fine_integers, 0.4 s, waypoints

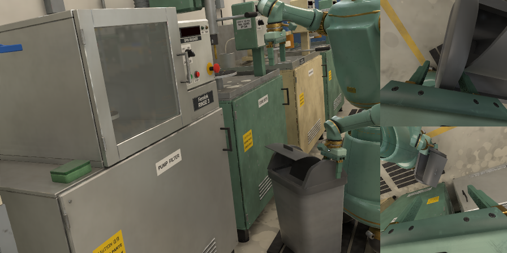R 500 34 959, 0 -1 -100, 77 64 -1, 110. L 325 115 441, 13 1 -99, 7 -100 0, 65. Camera 1253 1490 1117, -22 -95 -24, -96 26 -14
50039,3394,95946,13268,28420,-222,11000,32467,11517,44129,-31273,-1163,-1976,6486

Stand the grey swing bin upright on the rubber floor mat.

50159,3346,95961,13255,28389,-189,11000,32510,11420,44130,-31270,-1161,-1983,2298
